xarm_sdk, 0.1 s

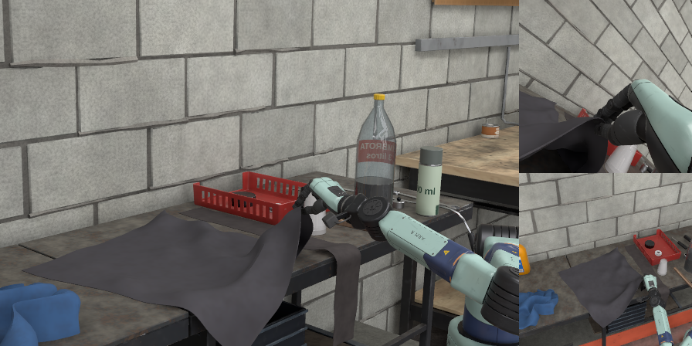R 454 -155 1038, 47 -68 -57, 32 -47 82, 0, tips 16 38 126, 25 51 126, 7 52 127, -10 43 56, -22 41 51. Camera 687 1647 1524, -7 -97 -22, -100 7 2
arm.set_servo_cartesian([453.8, -155.4, 1038.5, 124.6, 0.1, 34.6])
arm.set_gripper_position(0)
arm.move_thumb(16.3, 38.0, 125.7)
arm.move_index(25.2, 51.2, 126.0)
arm.move_middle(6.8, 51.7, 127.5)
arm.move_ring(-10.0, 42.6, 55.8)
arm.move_little(-21.7, 41.4, 51.1)

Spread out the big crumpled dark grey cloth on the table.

arm.set_servo_cartesian([475.9, -168.7, 1074.9, 127.1, -0.3, 34.6])
arm.set_gripper_position(1)
arm.move_thumb(20.8, 82.4, 100.6)
arm.move_index(17.1, 29.8, 115.5)
arm.move_middle(3.5, 29.2, 112.7)
arm.move_ring(-10.2, 42.9, 55.4)
arm.move_little(-21.0, 40.6, 51.4)
